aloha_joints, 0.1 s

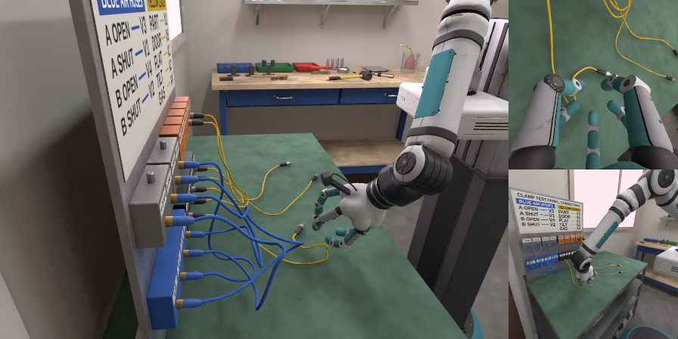R joints -59 55 89 134 -58 67, 471 392 81, 45 -45 -77, -85 -48 -21, 50, tips 0 -33 146, 32 -10 147, 19 26 146, -19 27 147, -31 -10 147. Torso joints 778. Base. Camera 638 1001 520, 1 -90 -45, -100 -1 1
[-1.036, 0.952, 1.547, 2.333, -1.018, 1.166, 0.31, 0.000, -0.033, 0.146, 0.032, -0.010, 0.147, 0.019, 0.026, 0.146, -0.019, 0.027, 0.147, -0.031, -0.010, 0.147, 0.778, 0.000, 0.000, 0.000]

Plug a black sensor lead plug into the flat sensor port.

[-0.987, 0.972, 1.490, 2.428, -1.046, 1.173, 0.31, 0.000, -0.033, 0.146, 0.031, -0.010, 0.147, 0.019, 0.026, 0.146, -0.019, 0.026, 0.147, -0.031, -0.010, 0.147, 0.778, 0.000, 0.000, 0.000]
